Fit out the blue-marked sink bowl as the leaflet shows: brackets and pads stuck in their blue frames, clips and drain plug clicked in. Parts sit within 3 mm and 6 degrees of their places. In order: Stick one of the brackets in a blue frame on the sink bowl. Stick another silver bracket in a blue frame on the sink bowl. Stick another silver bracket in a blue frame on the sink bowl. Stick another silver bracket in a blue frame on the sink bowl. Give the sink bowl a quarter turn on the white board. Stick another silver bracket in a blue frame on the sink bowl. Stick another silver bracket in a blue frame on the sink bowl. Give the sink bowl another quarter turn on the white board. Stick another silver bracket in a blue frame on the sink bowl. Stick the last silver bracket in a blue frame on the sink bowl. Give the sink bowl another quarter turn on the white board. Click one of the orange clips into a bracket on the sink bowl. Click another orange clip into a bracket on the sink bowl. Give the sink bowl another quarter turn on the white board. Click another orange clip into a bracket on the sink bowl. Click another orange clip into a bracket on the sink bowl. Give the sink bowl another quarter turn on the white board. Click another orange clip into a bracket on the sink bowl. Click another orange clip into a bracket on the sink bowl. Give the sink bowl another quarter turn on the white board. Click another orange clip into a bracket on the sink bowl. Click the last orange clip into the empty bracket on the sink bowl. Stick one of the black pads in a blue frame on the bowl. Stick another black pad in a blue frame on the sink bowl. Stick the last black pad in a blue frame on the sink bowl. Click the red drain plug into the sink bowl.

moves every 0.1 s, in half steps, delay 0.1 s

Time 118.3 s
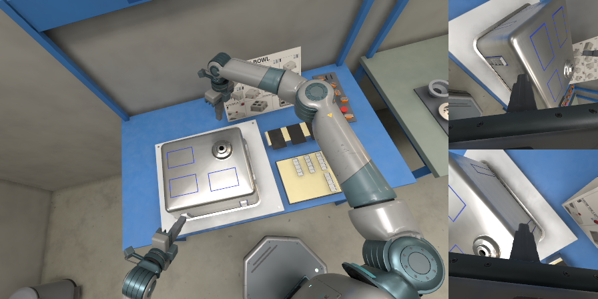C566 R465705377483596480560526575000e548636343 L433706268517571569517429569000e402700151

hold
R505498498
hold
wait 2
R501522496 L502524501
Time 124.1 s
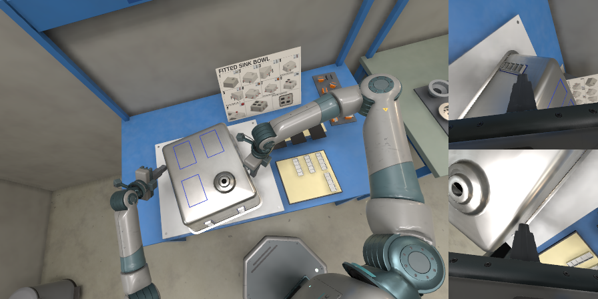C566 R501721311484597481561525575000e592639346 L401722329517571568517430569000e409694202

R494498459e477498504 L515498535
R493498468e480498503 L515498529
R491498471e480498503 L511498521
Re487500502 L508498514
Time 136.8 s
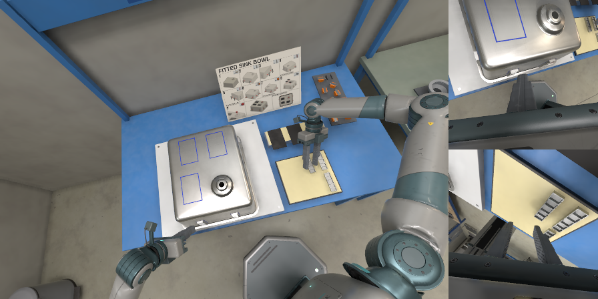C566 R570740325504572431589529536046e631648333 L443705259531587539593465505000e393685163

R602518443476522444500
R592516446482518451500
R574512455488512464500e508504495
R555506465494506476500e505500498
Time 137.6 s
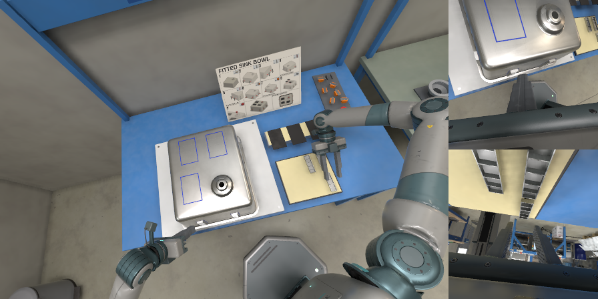C566 R590744314517559421598501522046e634650331 L443705259531587539593465505000e393685163

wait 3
R499498496
hold
R497498497
hold
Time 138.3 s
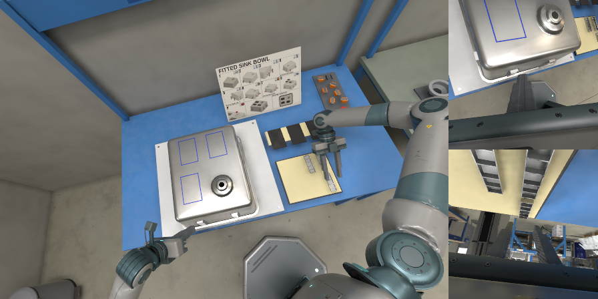C566 R590744314518558421598500522046e634650331 L443705259531587539593465505000e393685163

hold
hold
hold
R502512490
R503528486502500501500
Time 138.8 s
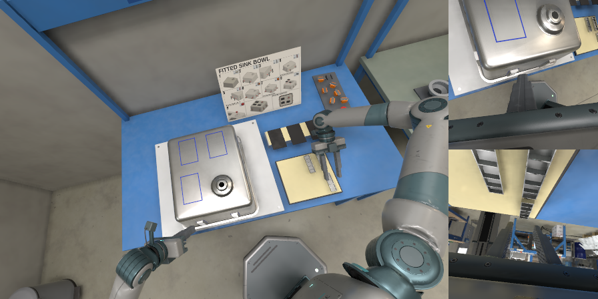C566 R590744314518558421598500522046e633650331 L443705259531587539593465505000e393685163

R505542481
R504546482
R504540484
R502528490
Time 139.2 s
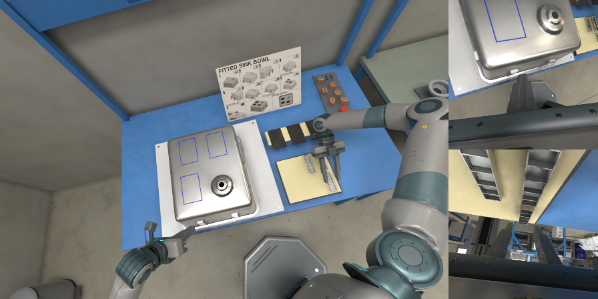C566 R590750311518559421598500522046e632653332 L443705259531587539593465505000e393685163

R500516494
R499506496503502499460
R499500497503502499460
R501498498500500500463
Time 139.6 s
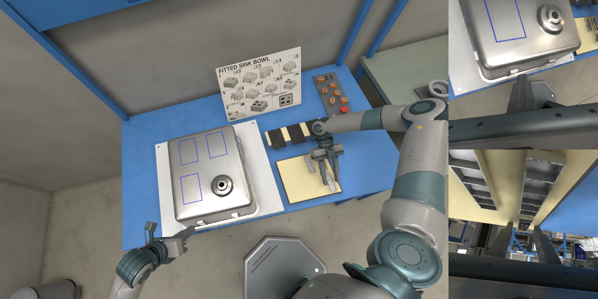C566 R590753311517559421598500522025e631654332 L443705259531587539593465505000e393685163

R501498498500500500500
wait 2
R492484497502498505500
R482472496507496511500
R467460497511490521500
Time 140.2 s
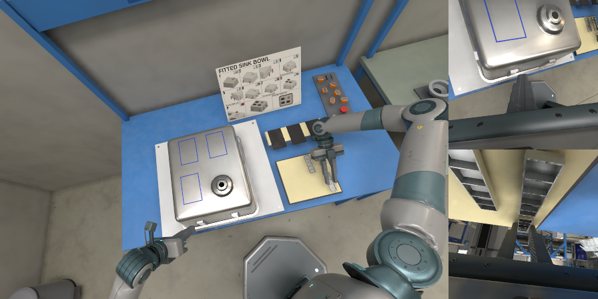C566 R590752311517560422597502522025e632653331 L443705259531587539593465505000e393685163

R453456496516486531500
R436454496523478542500
R419454494526472550500
R407454494530466553500
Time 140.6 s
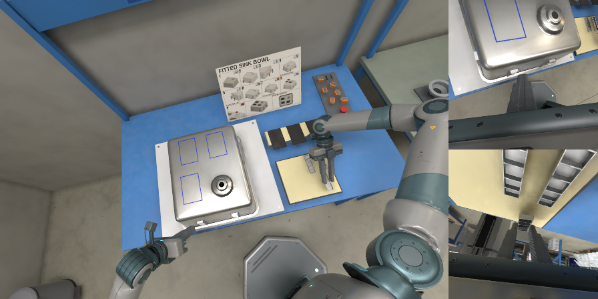C566 R582746310512570430594516532025e638649328 L443705259531587539593465505000e393685163

R400458493531464554500
R396462494533460555500
R394466493534458553500
R392470493534456553500
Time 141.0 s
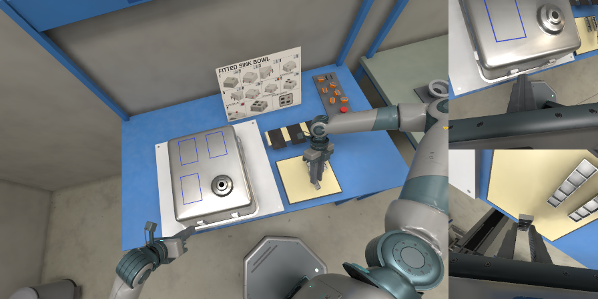C566 R564739310501585447573535558025e639646328 L443705259531587539593465505000e393685163

R392474493533456550500e477490517
R391478494533456550500
R391480496533454550500
R393484495533454550500
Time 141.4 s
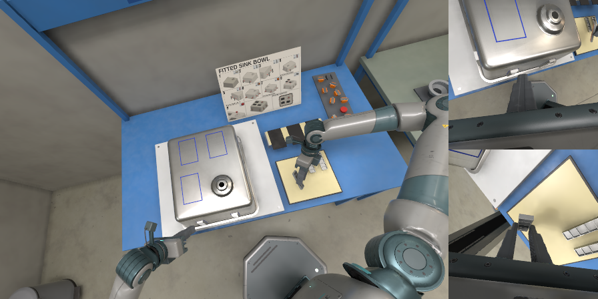C566 R548736309489591461549539578025e635645331 L443705259531587539593465505000e393685163

R396486494535454551500
R398486493535454551500
R399484491537456550500
R401480485537456550500
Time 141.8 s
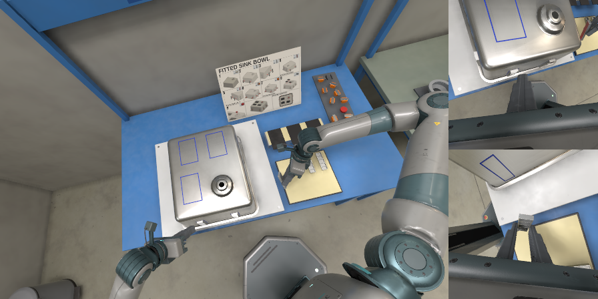C566 R529734309470592475512530595025e630646333 L443705259531587539593465505000e393685163

R406478478540458549500
R417472465538464542500
R432466458535470534500
R451464454525480524500
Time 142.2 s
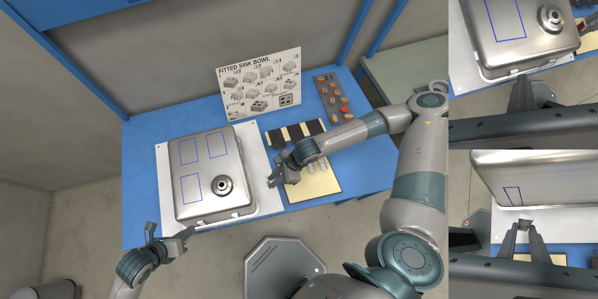C566 R516731305454588485488511599025e626649335 L443705259531587539593465505000e393685163

R468470459515486516500
R483480470
hold
hold
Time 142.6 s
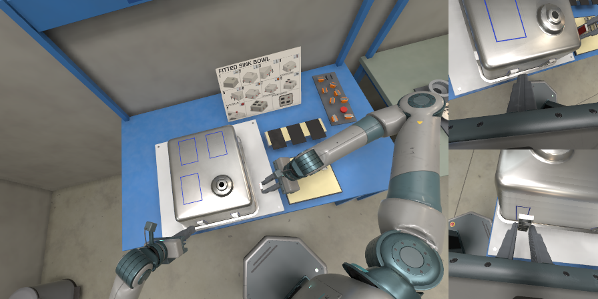C566 R511726300447584489480500598025e624650336 L443705259531587539593465505000e393685163

hold
hold
R491520495e476506508
R482542491502500501500
R472562490
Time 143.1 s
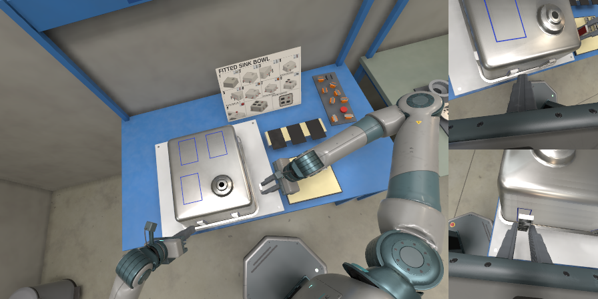C566 R510728299447584488479500598025e621651337 L443705259531587539593465505000e393685163

R468570488
R470562489
R476548489
R482526491
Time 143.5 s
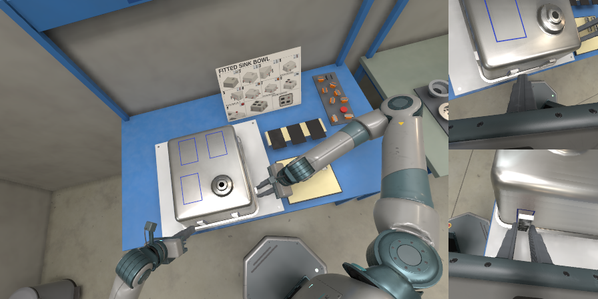C566 R504739297447584489479500598025e614658339 L443705259531587539593465505000e393685163

R488512493
R489504496
R491502497
hold
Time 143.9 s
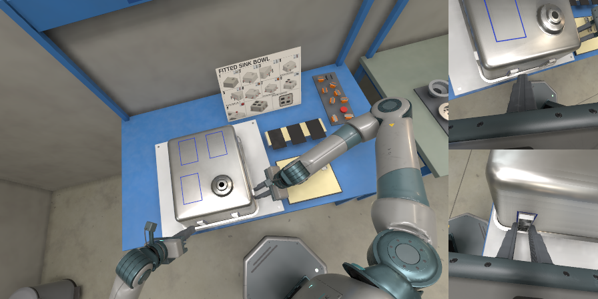C566 R503741297447584489479500598025e611660340 L443705259531587539593465505000e393685163

hold
hold
hold
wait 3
R497498497499500502521
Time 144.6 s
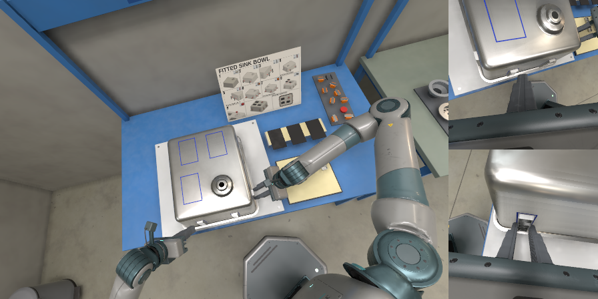C566 R502741297447584489479500598025e611660340 L443705259531587539593465505000e393685163

hold
hold
hold
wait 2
R511488506
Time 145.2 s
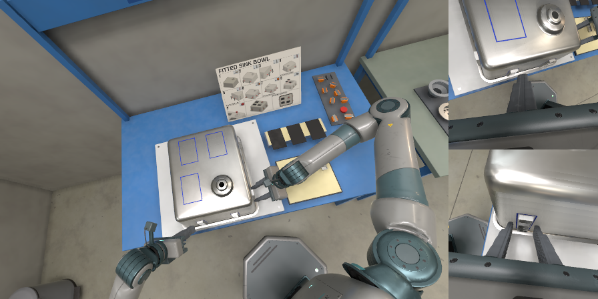C566 R502741297447584489479500598046e611660340 L443705259531587539593465505000e393685163

R522476515
R528456534501502498500
R526440552499504497500
R515422576496506499500
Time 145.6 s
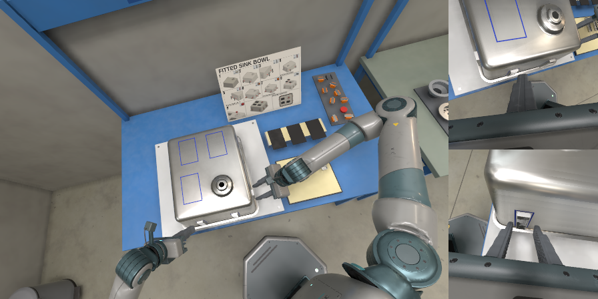C566 R505737300447584489480500598046e617655339 L443705259531587539593465505000e393685163

R504410595494508498500
R492402610490508498500
R480400618488510498460e508442501
R468402623485512499460
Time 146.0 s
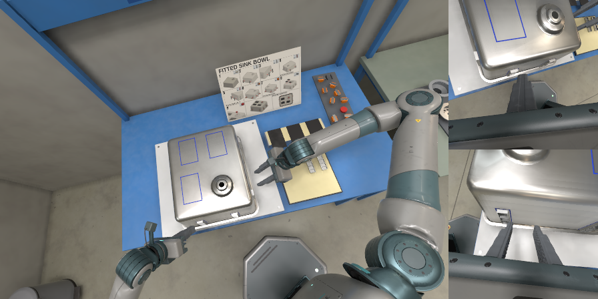C566 R505721318448584488484505599041e623645337 L443705259531587539593465505000e393685163

R459406624483516500460
R449416624478518501500
R440424623476520502500
R428434623473520503500
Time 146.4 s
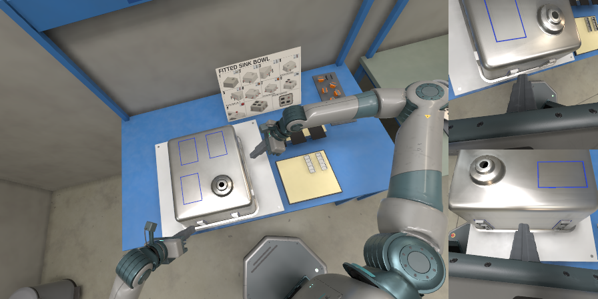C566 R498707339446583483494516598000e618640339 L443705259531587539593465505000e393685163

R418444621471522504500e405496532
R408458620469522504500e390500532
R398472616468522505500e369510531
R391488613468520505500e352522527
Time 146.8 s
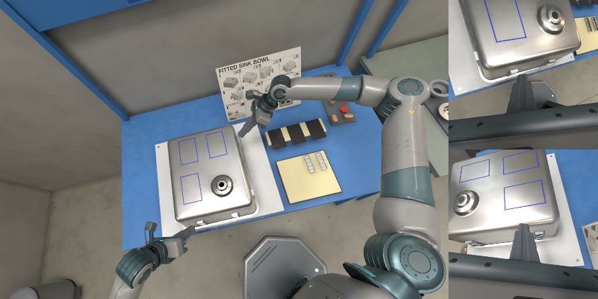C566 R486700357443579476503531595000e601640344 L443705259531587539593465505000e393685163

R387502606471518504500
R397516590477516504500
R411526570484512503500
R433528550
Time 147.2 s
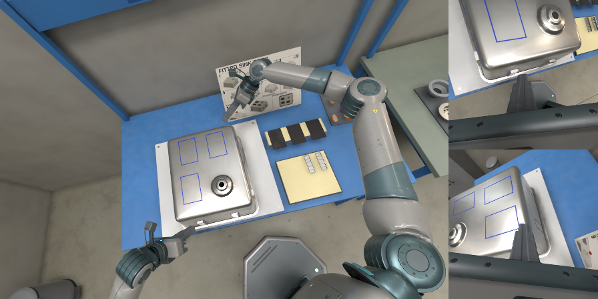C566 R468701374439572468510547588000e577645347 L443705259531587539593465505000e393685163

R454526532497506501500
R475518516
R489510507
hold
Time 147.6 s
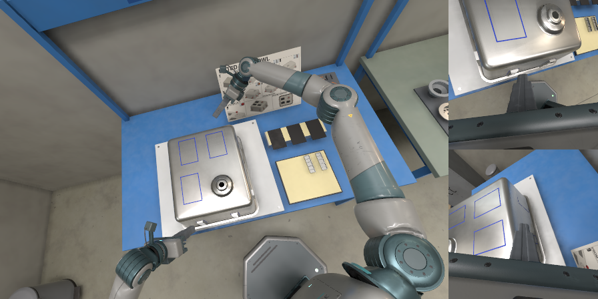C566 R460705380437571468512550586000e568648346 L443705259531587539593465505000e393685163

R499500497500500500500
hold
hold
hold
